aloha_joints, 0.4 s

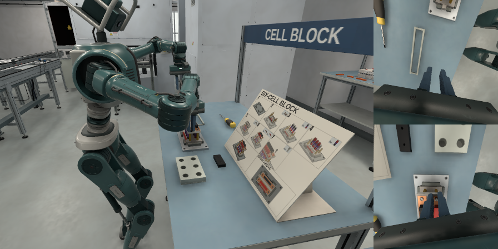R joints 74 47 -80 122 -100 94 -31, 370 -161 96, 0 0 -100, -97 -25 0, 12. L joints 106 47 -96 120 -77 90 -17, 375 160 201, 0 0 -100, -100 0 0, 20. Torso joints 430. Base. Camera 208 -949 484, 16 89 -42, 98 -18 -1
[1.855, 0.816, -1.672, 2.100, -1.350, 1.565, -0.296, 0.18, 1.287, 0.821, -1.394, 2.132, -1.751, 1.648, -0.535, 0.10, 0.430, 0.000, 0.000, 0.000]

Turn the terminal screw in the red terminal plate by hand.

[1.855, 0.815, -1.672, 2.101, -1.350, 1.565, -0.295, 0.18, 1.315, 0.814, -1.423, 2.124, -1.743, 1.630, -1.333, 0.10, 0.430, 0.000, 0.000, 0.000]
